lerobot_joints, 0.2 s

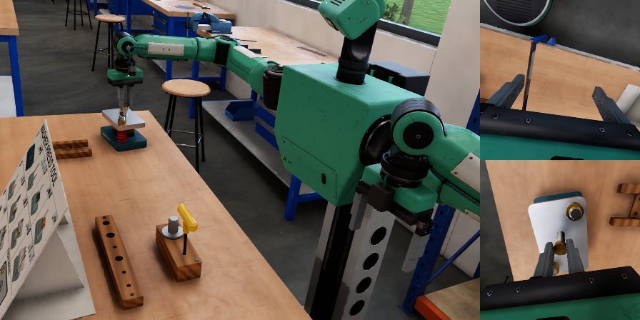R joints 80 97 -77 93 -89 94 -101, 405 -696 1033, -2 0 -100, 99 12 -2, 20. L joints 123 90 -90 132 -66 114 -133, 332 417 1172, 0 0 -100, 0 100 0, 110. Torso joints 652. Base. Camera 893 802 1592, -50 -75 -43, -85 51 11
{"right_j1.pos": 80.4, "right_j2.pos": 97.3, "right_j3.pos": -77.1, "right_j4.pos": 93.1, "right_j5.pos": -88.9, "right_j6.pos": 94.2, "right_j7.pos": -100.8, "right_grip.pos": 18, "left_j1.pos": 122.7, "left_j2.pos": 89.7, "left_j3.pos": -89.6, "left_j4.pos": 131.7, "left_j5.pos": -66.5, "left_j6.pos": 113.9, "left_j7.pos": -132.9, "left_grip.pos": 100, "t1.pos": 651.5, "forward.pos": 0.0, "left.pos": 0.0, "turn_left.pos": 0.0}

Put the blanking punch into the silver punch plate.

{"right_j1.pos": 79.1, "right_j2.pos": 97.5, "right_j3.pos": -78.3, "right_j4.pos": 93.4, "right_j5.pos": -89.0, "right_j6.pos": 92.0, "right_j7.pos": -100.8, "right_grip.pos": 0, "left_j1.pos": 122.7, "left_j2.pos": 89.7, "left_j3.pos": -89.6, "left_j4.pos": 131.7, "left_j5.pos": -66.4, "left_j6.pos": 114.0, "left_j7.pos": -132.9, "left_grip.pos": 100, "t1.pos": 651.5, "forward.pos": 0.0, "left.pos": 0.0, "turn_left.pos": 0.0}
